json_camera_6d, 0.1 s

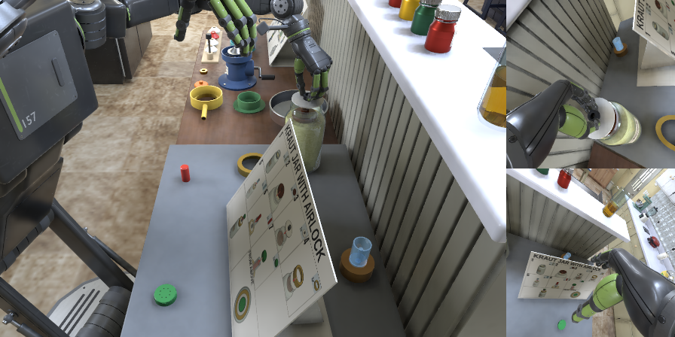R -61 -203 618, 0 77 64, 95 20 -23, 96, tips 15 -12 123, 21 106 124, 4 106 125, -13 107 122, -28 104 102. L 142 -193 1024, 0 76 64, -67 -48 57, 15, tips 15 -30 124, 24 -59 125, 6 -61 125, -10 -43 56, -22 -42 51. Base. Camera 1540, 0 -77 -64
{"right": {"position": [-0.061, -0.203, 0.618], "rotation": [0.308, -0.609, 0.731, 0.951, 0.200, -0.234], "gripper": 0.096, "thumb": [0.015, -0.012, 0.123], "index": [0.021, 0.106, 0.124], "middle": [0.004, 0.106, 0.125], "ring": [-0.013, 0.107, 0.122], "little": [-0.028, 0.104, 0.102]}, "left": {"position": [0.142, -0.193, 1.024], "rotation": [-0.742, 0.435, -0.511, -0.671, -0.476, 0.569], "gripper": 0.015, "thumb": [0.015, -0.030, 0.124], "index": [0.024, -0.059, 0.125], "middle": [0.006, -0.061, 0.125], "ring": [-0.010, -0.043, 0.056], "little": [-0.022, -0.042, 0.051]}, "base": [0.000, 0.000, 0.000]}

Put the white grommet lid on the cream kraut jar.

{"right": {"position": [-0.061, -0.203, 0.618], "rotation": [0.308, -0.609, 0.731, 0.951, 0.199, -0.235], "gripper": 0.096, "thumb": [0.015, -0.012, 0.123], "index": [0.021, 0.106, 0.124], "middle": [0.004, 0.106, 0.125], "ring": [-0.013, 0.107, 0.122], "little": [-0.028, 0.104, 0.102]}, "left": {"position": [0.141, -0.192, 1.026], "rotation": [-0.742, 0.435, -0.511, -0.671, -0.476, 0.568], "gripper": 0.000, "thumb": [0.016, -0.044, 0.120], "index": [0.023, -0.053, 0.123], "middle": [0.006, -0.054, 0.122], "ring": [-0.011, -0.044, 0.055], "little": [-0.021, -0.042, 0.051]}, "base": [0.000, 0.000, 0.000]}
